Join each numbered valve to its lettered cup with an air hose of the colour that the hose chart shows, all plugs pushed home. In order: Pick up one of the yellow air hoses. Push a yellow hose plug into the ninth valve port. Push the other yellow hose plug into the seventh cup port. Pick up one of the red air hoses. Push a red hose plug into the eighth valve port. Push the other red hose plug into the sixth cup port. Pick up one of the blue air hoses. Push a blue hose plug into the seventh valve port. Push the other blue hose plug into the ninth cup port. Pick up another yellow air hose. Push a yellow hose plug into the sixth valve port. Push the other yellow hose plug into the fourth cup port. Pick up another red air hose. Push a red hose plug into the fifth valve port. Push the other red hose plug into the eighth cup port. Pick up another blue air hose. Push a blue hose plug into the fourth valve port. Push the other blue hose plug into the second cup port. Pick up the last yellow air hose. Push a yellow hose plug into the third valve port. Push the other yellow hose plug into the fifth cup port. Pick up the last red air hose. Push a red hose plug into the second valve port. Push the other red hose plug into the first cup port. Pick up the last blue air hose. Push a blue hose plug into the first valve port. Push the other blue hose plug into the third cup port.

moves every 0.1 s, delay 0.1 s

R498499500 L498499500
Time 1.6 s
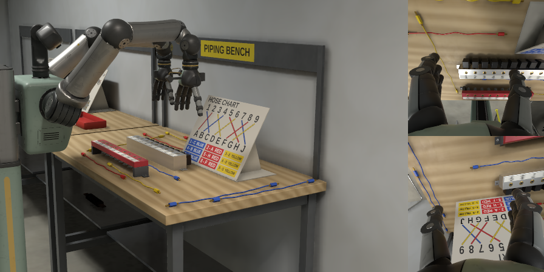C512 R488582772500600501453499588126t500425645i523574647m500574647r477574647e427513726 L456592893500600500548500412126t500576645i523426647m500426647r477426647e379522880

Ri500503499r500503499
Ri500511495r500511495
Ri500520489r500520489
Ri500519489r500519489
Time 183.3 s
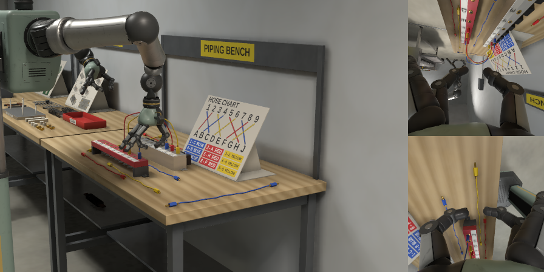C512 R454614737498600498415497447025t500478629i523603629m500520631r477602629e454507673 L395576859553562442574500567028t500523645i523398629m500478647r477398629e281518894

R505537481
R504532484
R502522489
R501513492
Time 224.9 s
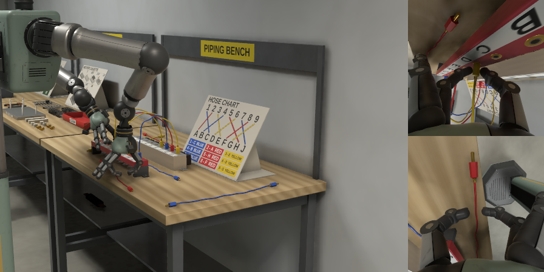C512 R427641751498600499410497456020t500480629i523603629m500518631r477603629e462533696 L405629836559576472539504592015t500517645i523410639m500485647r477410640e304543896

R484518528 L489480510500503500500i500492494m500493500r500490492
R490515517 L491475517501506500500i500495496r500487490
R496513509t500502500m500498500 L495472524501509500500i500495496r500490492
R499509503t500506500m500495500 L503472531501513500500i500494495r500493494
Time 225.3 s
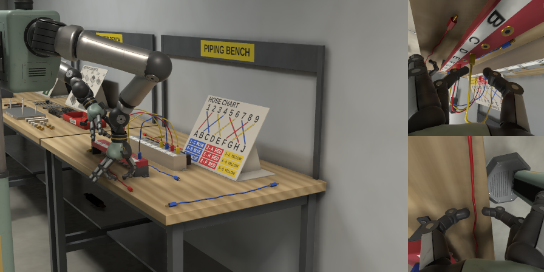C512 R422648759498600499410497456020t500480629i523603629m500518631r477603629e462538707 L401620842557576468545504589027t500523645i523404635m500479647r477403634e299537897

R500505499 L511473536501516499500i500494495
Rm500495500 L516475537501517500500r500498498
Rm500495501 L519476538501517500500i500498498
Rt500502501 L523476536501517500500r500499499
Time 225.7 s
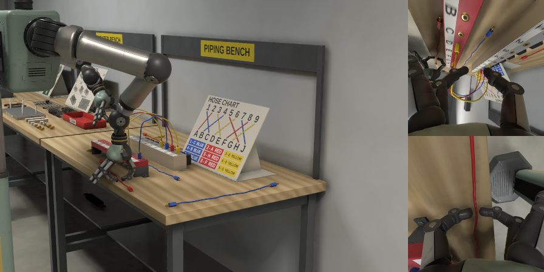C512 R422649760498600500410498456009t500485628i523603629m500512630r477603629e461540708 L406609858549576457564502576028t500523645i523398630m500478647r477398630e299530898

Rt500503501m500495501 L526475533501517500500i500499499
Rm500495500 L529475530501516500500i500497498e547489503
Rt500503500m500495500 L530475527501516500500e554485501
Rt500503501m500495501 L528476524501515500500i500499499
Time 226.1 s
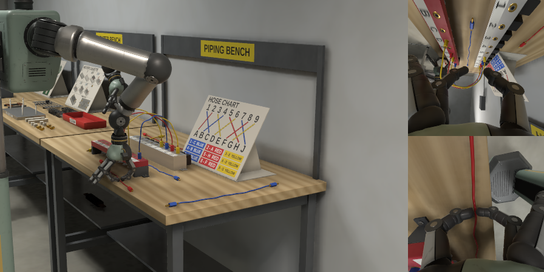C512 R422649760498600500410498456000t500488628i523603629m500506630r477603629e461540708 L419597874535576445583501555028t500523645i523398630m500478647r477398629e321524900

Rt500503501m500496501 L524480519502513500500
Rt500504501m500495501 L517486513502509500500
Rt500499500m500499500 L510491507501505500500
R499501497t500502499i500498502m500496498r500498502 L504495503
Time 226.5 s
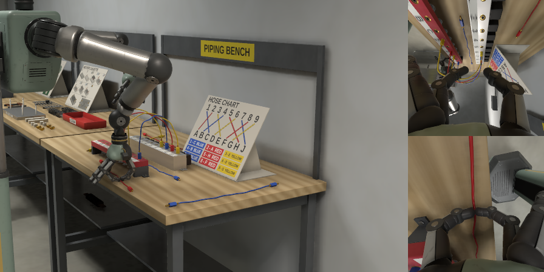C512 R422649760498600500410498456000t500489629i523603629m500505631r477603629e461540708 L426591881528577442590500543028t500523645i523398629m500478647r477398629e335520898

R499498498t500504498i500494505m500493496r500495505
R499488500r500494505
R498477503i500494505r500493505
R497467506i500494505r500494505
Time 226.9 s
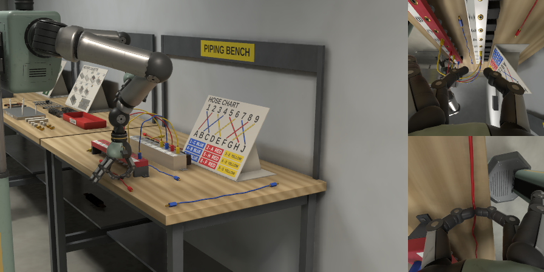C512 R422645761498600500410498456000t500489629i523597634m500505631r477598633e462539708 L427591881527577442591500543028t500523645i523398629m500478647r477398629e337519898

R496459510i500494505r500493505
R495454513i500493505r500493504e505470518
R494452515i500496503r500494504e505461523
R493452517r500493504e503456526
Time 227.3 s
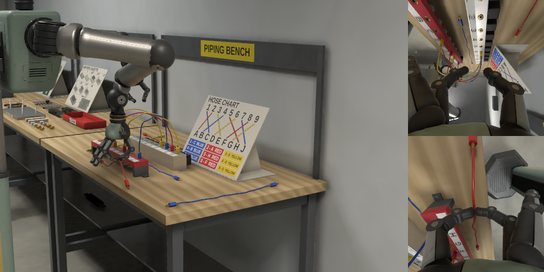C512 R420624766498600500410498456000t500489629i523590639m500505631r477588640e464524715 L427591881527577442590500543028t500523645i523398629m500478647r477398629e337518898

R491455520i500499501r500493504e499454530 Le504500500
R489457524r500495503e495454533
R487459527r500496502e491462533
R485462530500500500500e489463532
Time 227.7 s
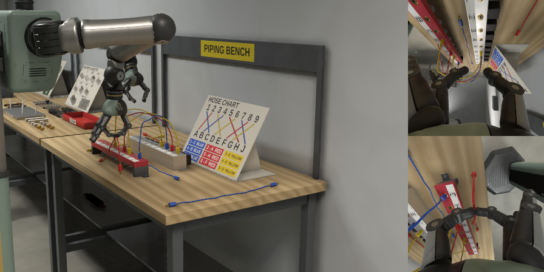C512 R417608775498600499410498456000t500489629i523589640m500505631r477583643e464509725 L427591881527577442591500543028t500523645i523398629m500478647r477398629e337518898

R484465532500501500500e485462533
R483468535500503499500r500498501e483470535
R481472537501505500500e482480533
R479475538501506500500m500493496e481483533
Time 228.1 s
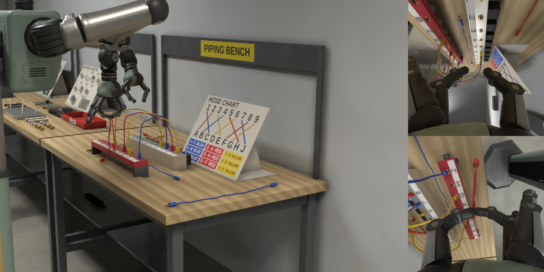C512 R408592792499600500408499460000t500489629i523589640m500505631r477580645e455491744 L427591882527577442590500543028t500523645i523398629m500478647r477398629e337518898

R478477539500507500500r500499500e475476535 L500499498
R478479541500507500500e472478535
R478481540501508500500r500499500e475487531
R479483536501508500500
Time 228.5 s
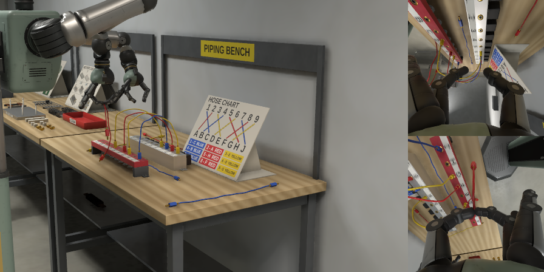C512 R400583808500600500405500469000t500489629i523589640m500505631r477578645e447484756 L427591882527577442590500543028t500523645i523398629m500478647r477398629e337518898

R483486530501508500500
R488490520501506500500
R492494512500504500500
R496497504500502500500
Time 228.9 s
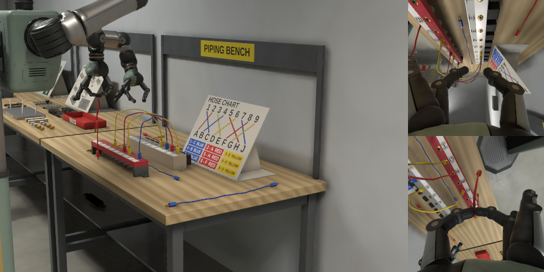C512 R393578821500600500402500479000t500489629i523589640m500505631r477578645e438481766 L427591882527577442590500543028t500523645i523398629m500478647r477398629e337518898

R499498500501501500500
R500499498
hold
hold
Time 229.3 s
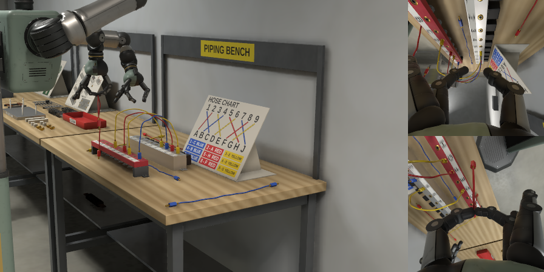C512 R393578821500600500402500480000t500489629i523589640m500505631r477578645e437481767 L427591881527577442590500543028t500523645i523398629m500478647r477398629e337518898

hold
hold
R500499498
hold
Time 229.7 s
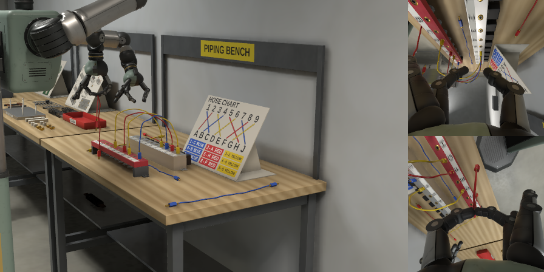C512 R393578821500600500402500480000t500489629i523589640m500505631r477578645e437481767 L427591882527577442590500543028t500523645i523398629m500478647r477398629e337518898

hold
hold
hold
hold
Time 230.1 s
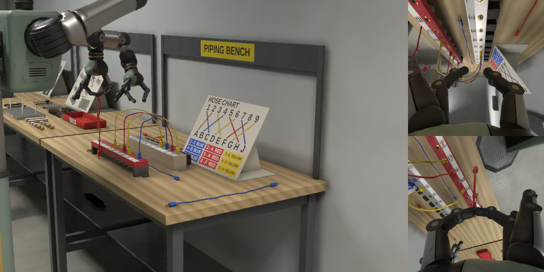C512 R393578821500600500402500480000t500489629i523589640m500505631r477578645e437481767 L427591882527577442590500543028t500523645i523398629m500478647r477398629e337518898

hold
hold
hold
hold
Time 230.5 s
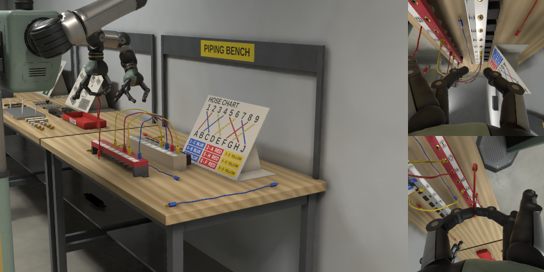C512 R393578821500600500402500480000t500489629i523589640m500505631r477578645e437481767 L427591882527577442590500543028t500523645i523398629m500478647r477398629e337518898

hold
hold
hold
hold
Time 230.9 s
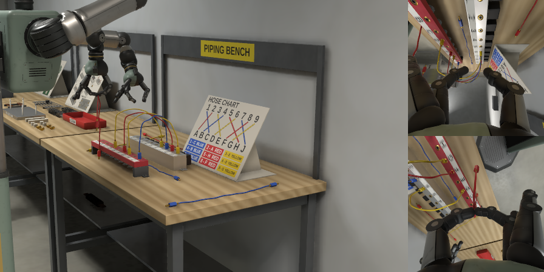C512 R393578821500600500402500480000t500489629i523589640m500505631r477578645e437481767 L427591882527577442590500543028t500523645i523398629m500478647r477398629e337518898

hold
hold
hold
hold
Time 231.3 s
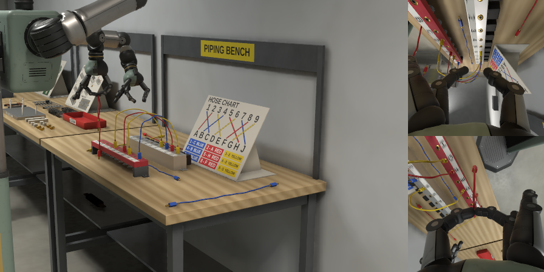C512 R393578821500600500402500480000t500489629i523589640m500505631r477578645e437481767 L427591882527577442590500543028t500523645i523398629m500478647r477398629e337518898

hold
hold
hold
hold
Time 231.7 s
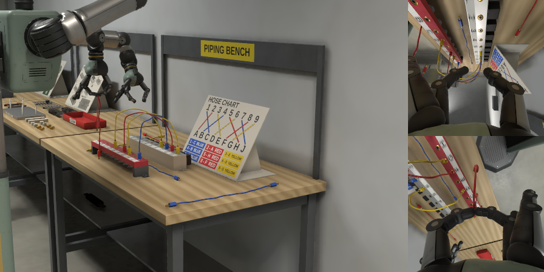C512 R393578821500600500402500480000t500489629i523589640m500505631r477578645e437481767 L427591882527577442590500543028t500523645i523398629m500478647r477398629e337518898

hold
hold
hold
hold
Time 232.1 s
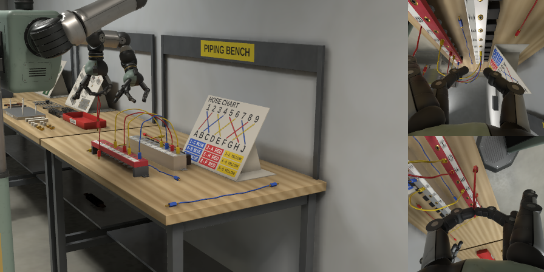C512 R393578821500600500402500480000t500489629i523589640m500505631r477578645e437481767 L427591882527577442590500543028t500523645i523398629m500478647r477398629e337518898

hold
R499499500 L502503494
R497499503 L504509490
R496498507 L509517483
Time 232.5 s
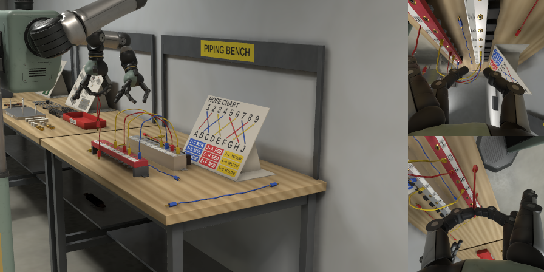C512 R393578822500600500402500480000t500489629i523589640m500505631r477578645e437481767 L428592880527577442591500543028t500523645i523398629m500478647r477398629e338519898

R495498510 L513524477
R496498509 L516531471
R497498505 L518534468
R498497501 L518533469
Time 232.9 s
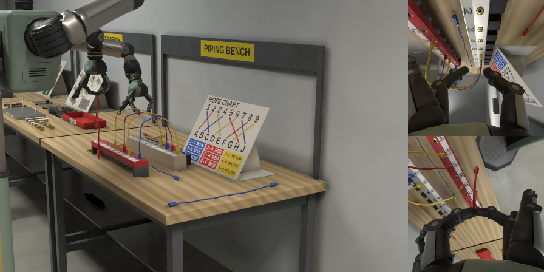C512 R391577826500600500402500480000t500489629i523589640m500505631r477578645e434482770 L434604870527577442591500542028t500523645i523398629m500478647r477398629e342525896

R499496499 L515528474
R500493498 L510519481
R499490498 L505511488
R498488499e493486497 L502504494
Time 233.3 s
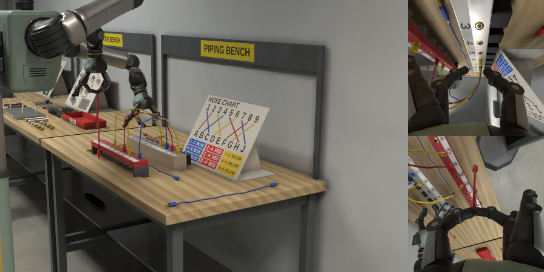C512 R391575827500600500402500480000t500489629i523589640m500505631r477578645e434481770 L440615861527577442591500542028t500523645i523398629m500478647r477398629e349533892

R498485499500501500500e490479495
R497479499500502500500e492481494
R496475498500503500500
R495470499500505501500
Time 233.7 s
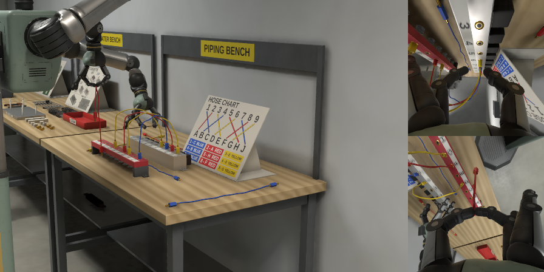C512 R390568827500600500402500482000t500489629i523589640m500505631r477578645e430473768 L440616860527577442590500543028t500523645i523398629m500478647r477398629e350533892

R494466500500507502500e490480492
R492461501499508502500e485474489
R491458501499510502500e486477490
R491458502500511504500e489481490
